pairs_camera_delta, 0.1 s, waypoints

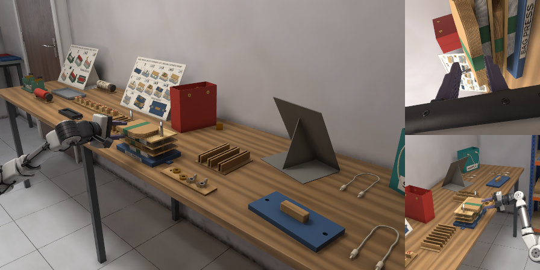R -294 -19 1216, 55 -5 84, -16 97 17, 37. Base. Camera 550, -1 -93 -37

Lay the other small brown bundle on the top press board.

position x=+8 y=-15 z=+4 rotation rx=-6.1 ry=+7.9 rz=+6.5 grip=+1 | base forward=+0 left=+0 turn_left=+0.0
